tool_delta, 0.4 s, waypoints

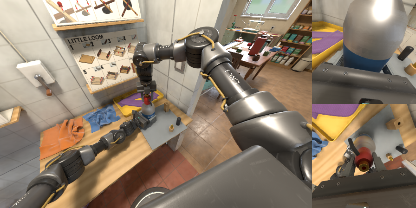R -55 450 499, 0 100 0, 99 0 17, 47. L -48 604 509, 64 17 75, 76 0 -65, 92. Base. Head -22 45. Camera 668, 0 70 71, 100 0 0

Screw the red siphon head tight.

R501500501500500500519 L499500501500500500488 B500500500 E499500
